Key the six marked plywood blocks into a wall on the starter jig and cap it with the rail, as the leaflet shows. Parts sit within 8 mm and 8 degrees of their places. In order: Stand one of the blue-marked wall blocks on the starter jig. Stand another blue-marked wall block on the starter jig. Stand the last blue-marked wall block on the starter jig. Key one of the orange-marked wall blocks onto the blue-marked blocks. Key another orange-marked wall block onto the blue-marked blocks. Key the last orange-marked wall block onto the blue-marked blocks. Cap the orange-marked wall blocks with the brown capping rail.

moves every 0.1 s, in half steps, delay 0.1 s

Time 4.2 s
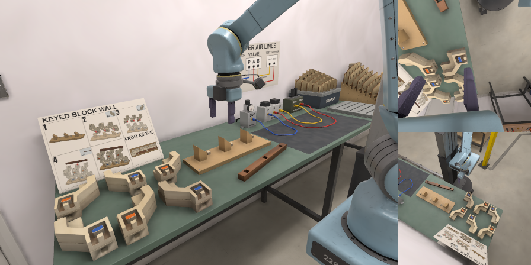C521 R517549389499600500554501416072e578462347

hold
E510502
E533508
E560514
E573518
E564515
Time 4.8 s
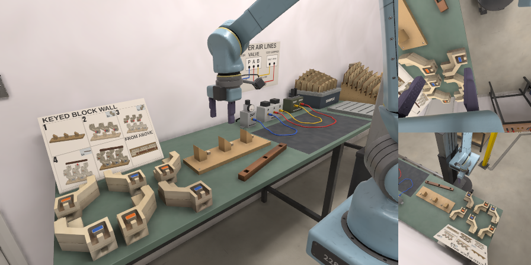C521 R517549389499600500554501416072e578462347

hold
hold
hold
hold
hold
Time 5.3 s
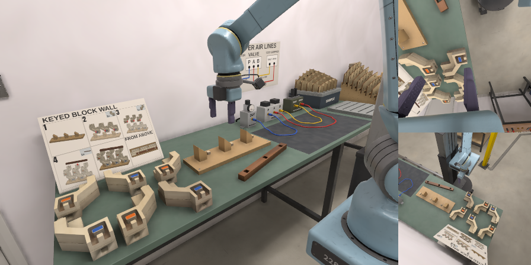C521 R517549389499600500554501416072e578462347

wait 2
B500500497
B502500486
B504500470
B505500454
B506500442
B508501435
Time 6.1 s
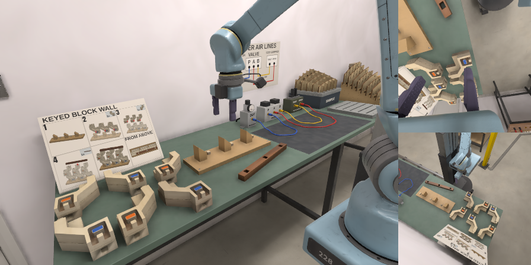C521 R519549396499600500547501411072e577462349

B508501432
B508501433
B506502440
B505502450
B502500464
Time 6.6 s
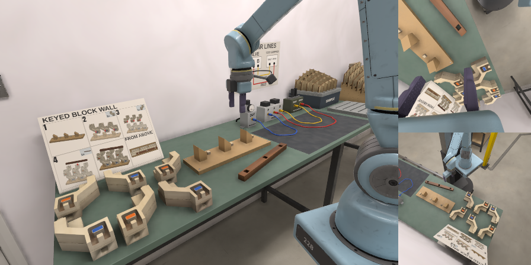C521 R531549413499600500524501403072e575462354

B500500481
hold
hold
hold
hold
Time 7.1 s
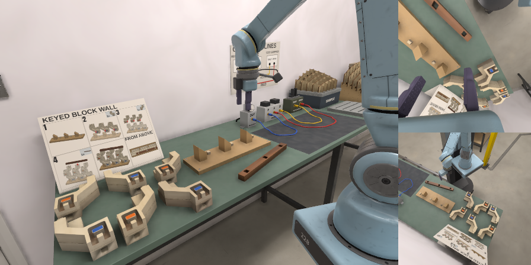C521 R535549418499600501517501401072e576462356

hold
hold
R491500498500492500468
R480502493499482502500
R469510490499474502500
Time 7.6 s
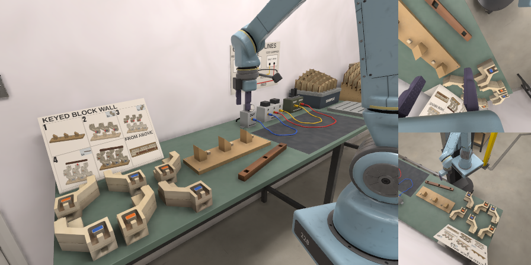C521 R535548418499600501519501402070e576462356

R462516489499468502500
R458520488497462500500
R456524486497462500500
R456528486499462502500
R458528485499462502500
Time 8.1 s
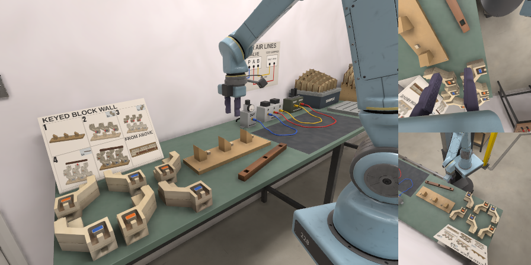C521 R524553415499600498548499412040e570464359

R458528485499462502500
R455528485499462502500
R455528485499464502500
R455530485499464502500
R455530482499462502500
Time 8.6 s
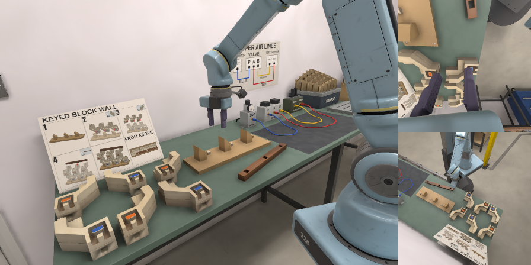C521 R512561411499600497576499435040e562467364

R456530484500462500500
R456532484502464501500
R455532482500464503500
R455530482499462502500
R453530481500462500500
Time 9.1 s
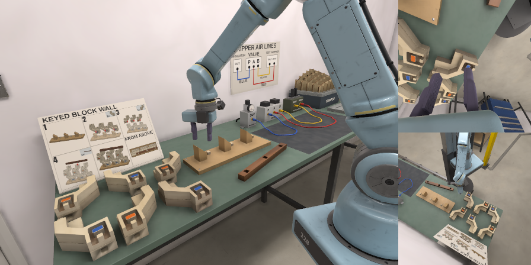C521 R500569406499600497594499465040e553471369

R453530481502464501500
R456530481502462501500
R456530481502462501500
R456530481502462501500
R456530481502462501500
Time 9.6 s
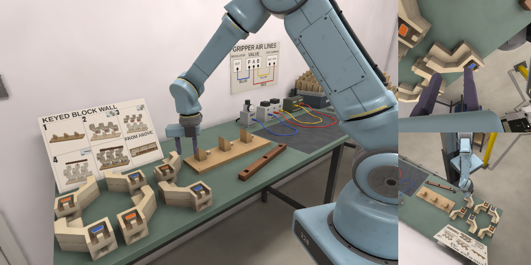C521 R486578401500600498600500504040e542478373

R455530482502464501500
R456532481502464501500
R456534481502462501500
R459536483502464501500
R462538483502466501500
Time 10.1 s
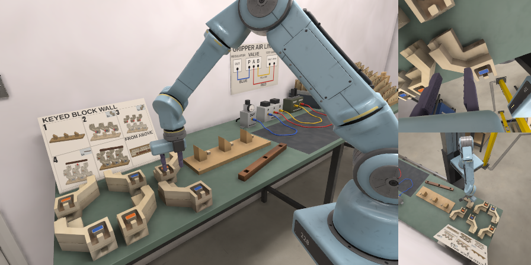C521 R475586396500600499593500536040e534484376

R470540485502474501500
R481538492500482500500
R491524498
R497508500
hold
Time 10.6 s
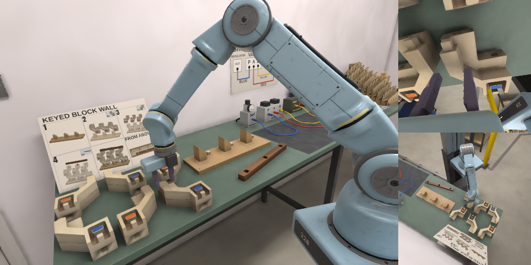C521 R468596393501600500584500554040e527491378

hold
hold
R500504500
R501510498500500503500
R501512498
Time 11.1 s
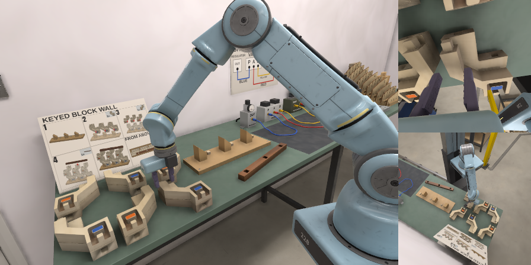C521 R468596393500600500584500554040e527491378

R503510500
R503512500
R501512498
R500512500
R500510500
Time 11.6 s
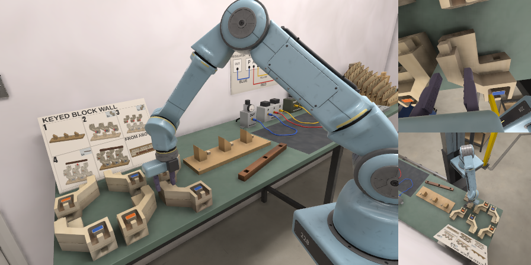C521 R468600393499600500584501554040e526492379

R500510500
R500510500
R500512500
R500512500
R498512499500500500496
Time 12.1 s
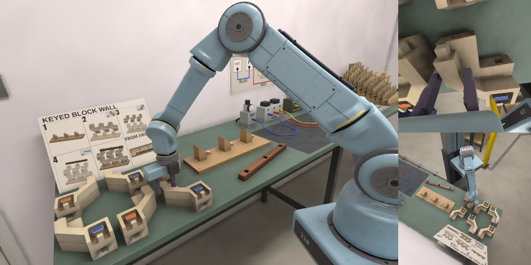C521 R468603393499600500584501554040e525493379

R498510499
R494508498
R493508496
R495506496
hold
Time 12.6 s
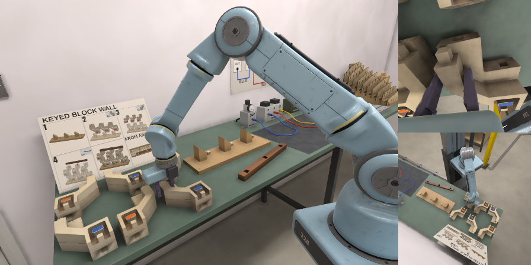C521 R467605392499600500584501554036e523495379

hold
R498500499500500500464
hold
R500500500
hold
hold
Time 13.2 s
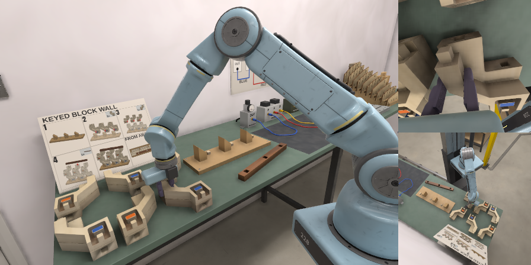C521 R467605392499600500584501554027e522496379

hold
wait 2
R506476505502500501500
R512450513503500505500
R528434529509498511500
R542434546512498513500
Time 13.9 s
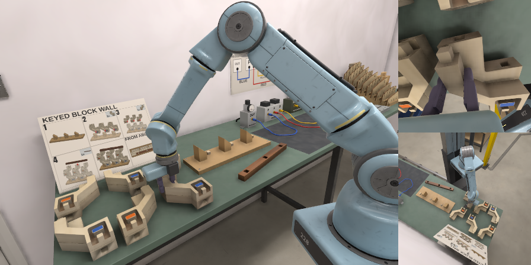C521 R468600394497600501584502554027e526492379

R552440560515498516500
R558448568518498518500
R560456572520498520500
R560460575520498520500
R559462576520498520500
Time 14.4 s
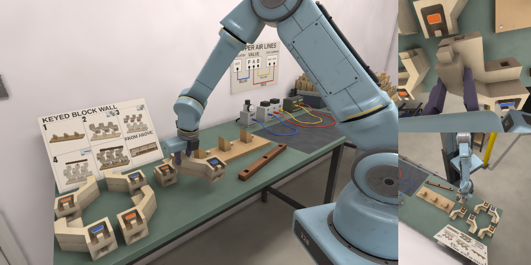C521 R482586410480597517582507557027e544478377

R559464576523498519500
R557464578523498519500
R557464578523496519500
R559462582526498519500
R559464579525500516500
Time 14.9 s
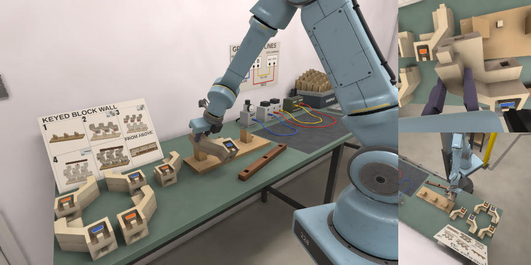C521 R499576431462585536579510561027e559472377

R559462579527500518500
R559464579528500519500e529496512
R560464578531502519500e525500514
R560464572531504516500
R559466566531504516500
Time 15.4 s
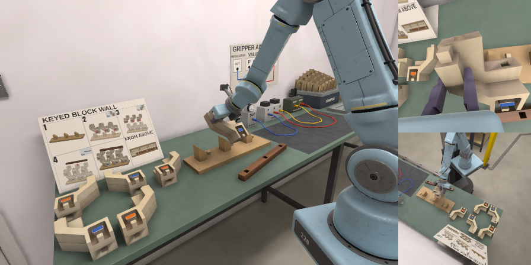C521 R515566453448565556577507563027e568470379

R560472562531506519500
R560480556531508519500
R557484551531508516500
R558490547531508516500
R557500544530510518500e518532562
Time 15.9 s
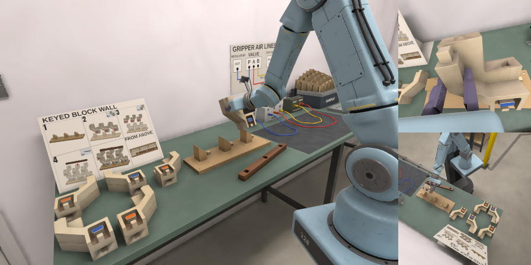C521 R531559469444537574580501560027e571473386

R554514541528510519500e520542575
R553528540528510519500
R541546535524508515500
R531558532519506511500
R513558524512504508500
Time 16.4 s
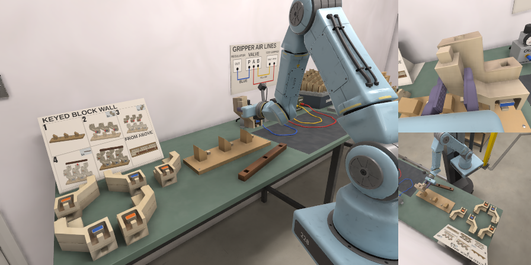C521 R546565480447508585585500553027e575486407

R503552518507502504500
R498528509
R499508502
hold
hold
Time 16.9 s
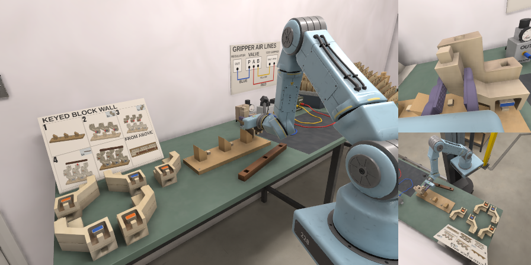C521 R548576484449500586586498551027e576497418

R497502497
R497504500
R497510500497498503500
R497512500
R496510502499498504500
R496508502
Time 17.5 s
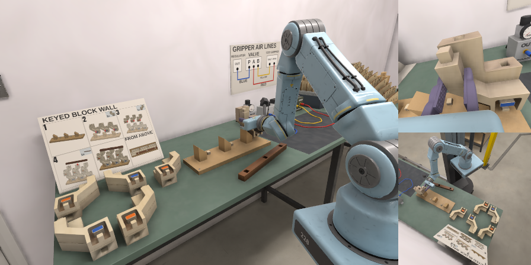C521 R548578485449501586586499551027e576499419

R497508500
R497508497e509510508
R497510497
R497510500
R497510500
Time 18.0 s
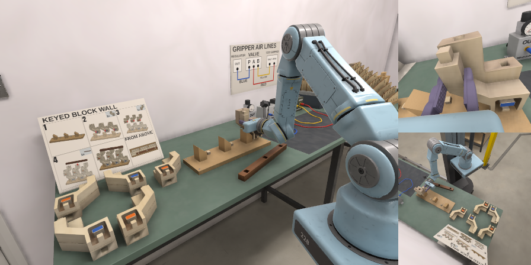C521 R548581485448500586586500552027e577501421

R498510499
R497510497
R497510497
R497512497
R498510499
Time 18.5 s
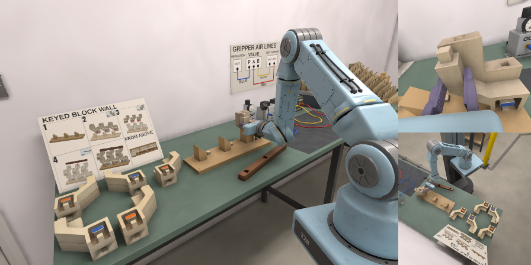C521 R548584485448500586586500552027e577504423

hold
hold
R499500502500500500500
hold
hold
hold
R500500500
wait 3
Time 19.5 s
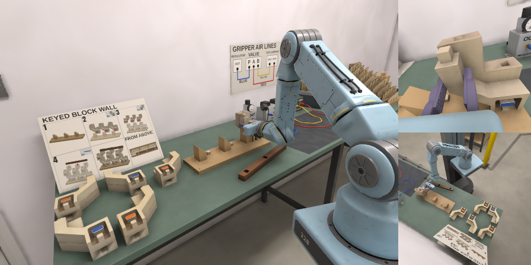C521 R548584485448499586586500552027e577505424

hold
hold
hold
hold
R500500500500500500513
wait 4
R504504498499500502500
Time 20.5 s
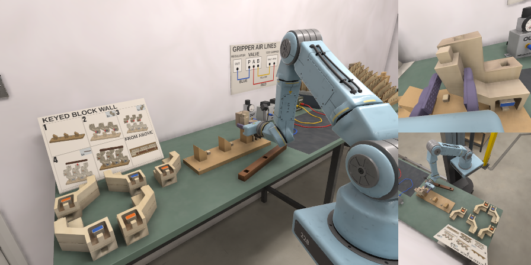C521 R548584485448499586586500552040e577505424

R511508493
R520506480499500502500
R524500463
R519496459497498500500
R504496461494496498500
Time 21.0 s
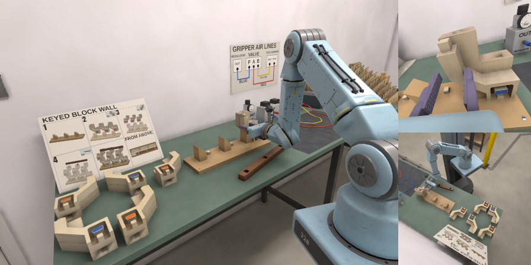C521 R553585479448500586586501552040e580505424

R477498459487494494500
R451500450479490490500
R432504447474486488500e450454454
R420508445470484485500e446454446
R413508444469484484500e443454441
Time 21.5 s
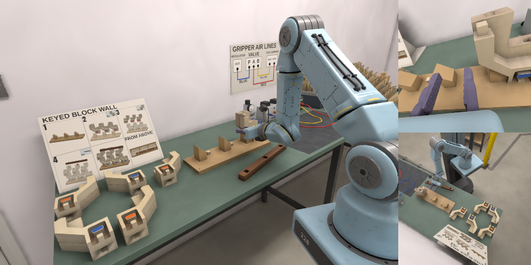C521 R539586466440522577580505560040e570494414

R411508445469486484500e444458439
R411510447469486484500e450464442
R408512448469486484500e454470443
R406512446470486482500e457474445
R409510446473488482500e462480452
